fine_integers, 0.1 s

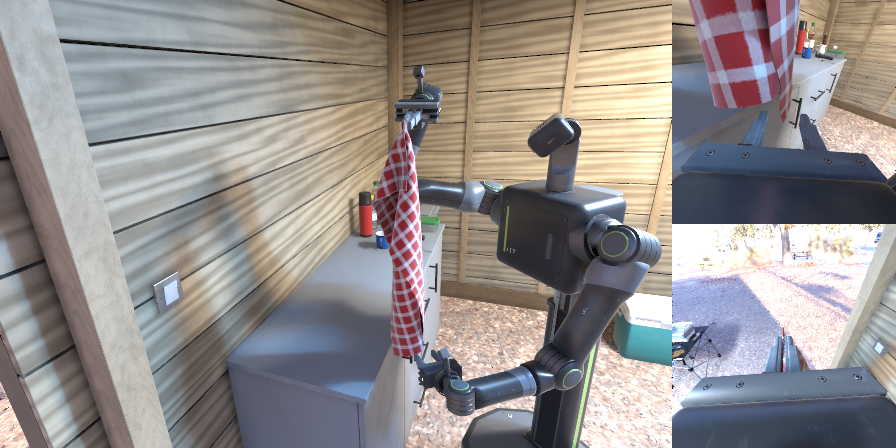R 532 -62 737, 71 65 -27, 68 -73 4, 3. L 493 -21 57, -18 -97 -17, -98 18 0, 45. Camera 1047 769 830, -33 -88 -34, -93 37 -6
53216,-6214,73740,-20497,-8465,-15896,273,49301,-2142,5688,11901,-14226,9998,4481

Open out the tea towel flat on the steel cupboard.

53205,-6211,73756,-20492,-8473,-15900,583,48972,-4332,5313,11910,-14233,10003,4481
